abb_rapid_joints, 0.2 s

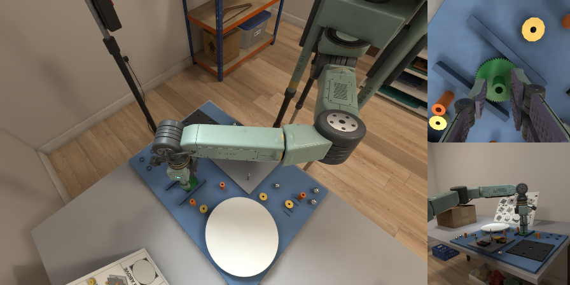R joints -29 101 92 80 79 90 -1, 807 -113 50, 0 0 -100, -76 -64 0, 28. Torso joints 554. Base. Camera 894 138 666, -34 -40 -85, -71 70 -4
MoveAbsJ [-29.4,101.0,92.2,80.1,78.7,89.8,-0.7], vmax, fine, tool0;
g_MoveTo 27.6;
Set_torso [554.5];
Set_base [0.0,0.0,0.0];

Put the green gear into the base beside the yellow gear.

MoveAbsJ [-29.3,100.8,92.4,80.3,78.9,89.5,-0.8], vmax, fine, tool0;
